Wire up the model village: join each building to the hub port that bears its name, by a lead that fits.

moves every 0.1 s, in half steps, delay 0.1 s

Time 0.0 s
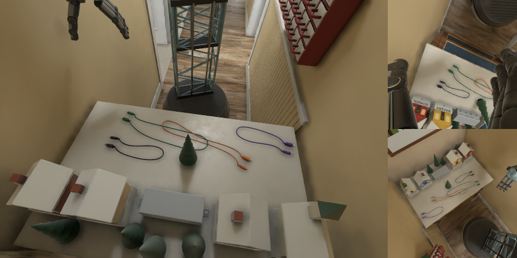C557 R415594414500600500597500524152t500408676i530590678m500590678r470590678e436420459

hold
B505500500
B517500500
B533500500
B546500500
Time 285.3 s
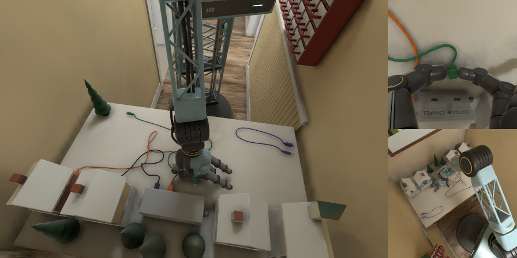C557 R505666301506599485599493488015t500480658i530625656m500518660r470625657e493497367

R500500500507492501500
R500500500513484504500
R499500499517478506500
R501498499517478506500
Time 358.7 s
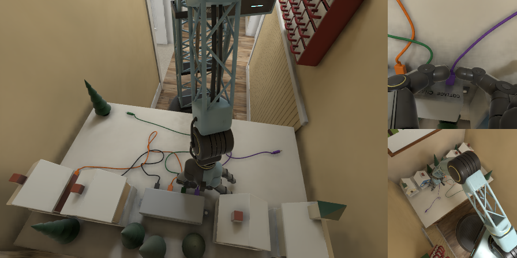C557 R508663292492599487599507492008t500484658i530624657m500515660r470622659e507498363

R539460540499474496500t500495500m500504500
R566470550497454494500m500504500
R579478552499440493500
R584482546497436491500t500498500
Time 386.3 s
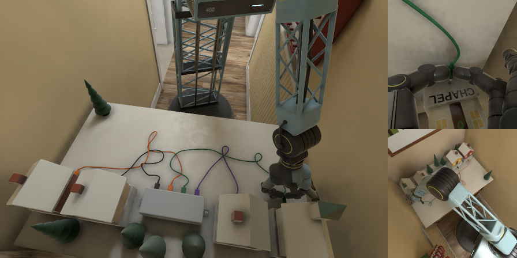C557 R583662282522592468596473489003t500484658i530594677m500511661r470594676e536502361

R499498499
Ri500500499
Rr500501500
hold
hold
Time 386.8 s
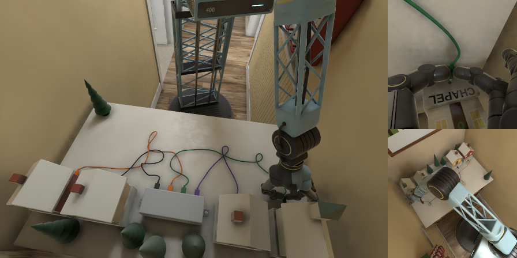C557 R583663282523592468596473489004t500485658i530593676m500511661r470594677e535503360

hold
hold
R499500496
R499502490499502501500
R497502489
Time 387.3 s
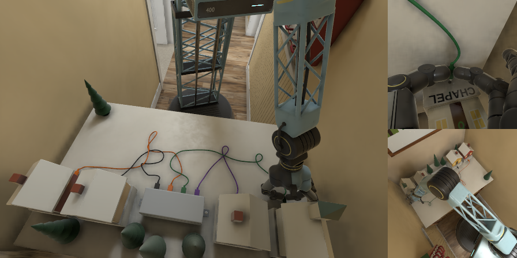C557 R582663281522592468596473489004t500485658i530593676m500511661r470595677e535503360

R499502490
R499500493
hold
R500500500
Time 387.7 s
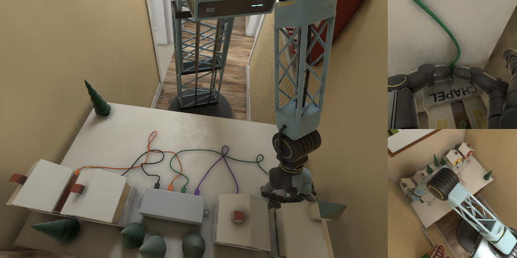C557 R582663279522592467596473488004t500485658i530593676m500511661r470595677e536504360

hold
hold
hold
hold
R500500500
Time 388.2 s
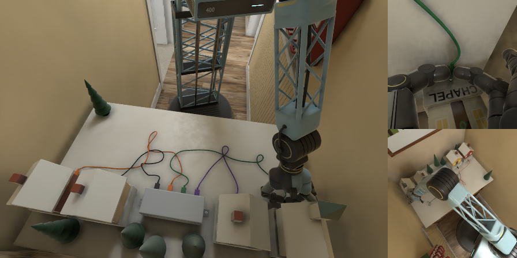C557 R582663279522592467596473488004t500485658i530593676m500511661r470595677e536504360

R500502497
hold
R500502494
hold
R499500496
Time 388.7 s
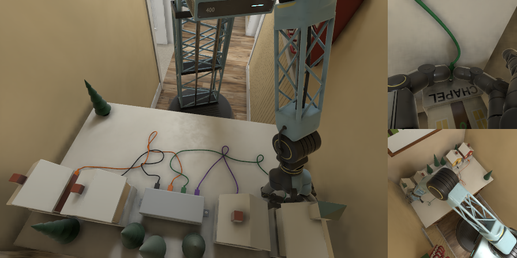C557 R582663279522592467596473488004t500485658i530593676m500511661r470595677e536504359

hold
hold
R500500497
R499500496
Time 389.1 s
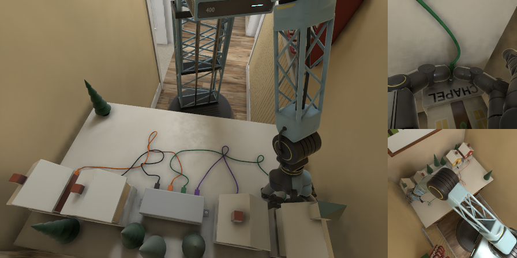C557 R582663278522592467596473488004t500485658i530593676m500511661r470595677e536505359

R500500494
Rt500507496i500501500m500489494
R500500494t500508495m500487493
R500498494t500510494m500485491
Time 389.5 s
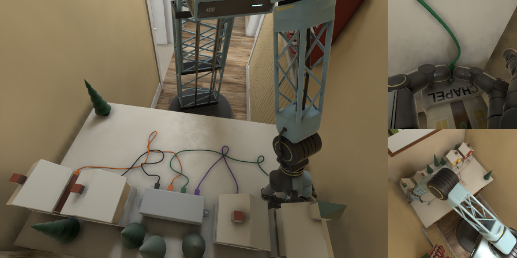C557 R582663277522592467596473488004t500485658i530593676m500511661r470595677e536505359

R500498494m500483490
R500498494t500512492m500481488
hold
hold
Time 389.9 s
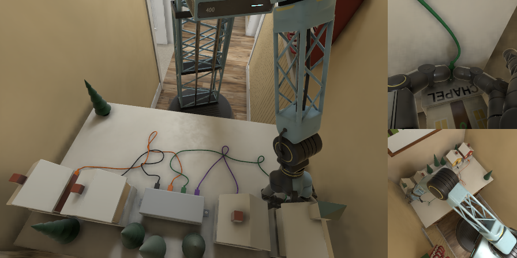C557 R582664277522592467596473488003t500485658i530594676m500511661r470595677e536505359

hold
R497498494
hold
R496498493
hold
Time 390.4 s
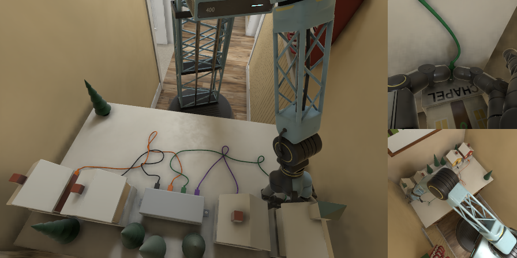C557 R582663277522592467596473488003t500485658i530594676m500511661r470595677e535505359

R497498491
R499502496t500509496m500485491
R500502497t500507497m500489494r500499500
Rt500506498m500490495
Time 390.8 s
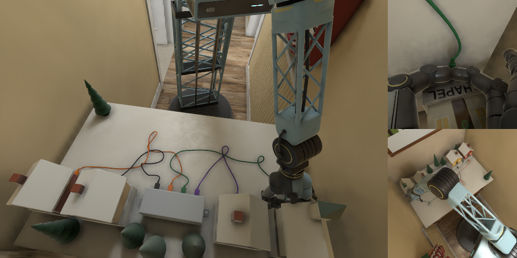C557 R581663276522592467596473488000t500488655i530594676m500506658r470595677e535506359

R500500497i500499501m500491496
R500500497t500504499m500494497
hold
Rm500493497
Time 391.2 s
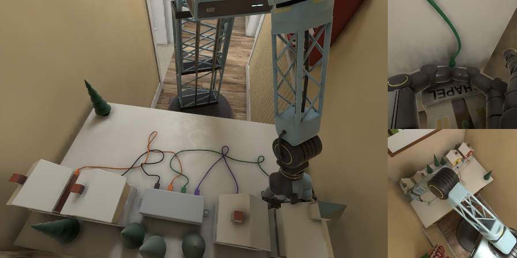C557 R581663275522592467596473488000t500488656i530594677m500506658r470594677e535506359

R501500499
Ri500501499
Rt500506498m500491495r500501499
Rt500505498m500493496
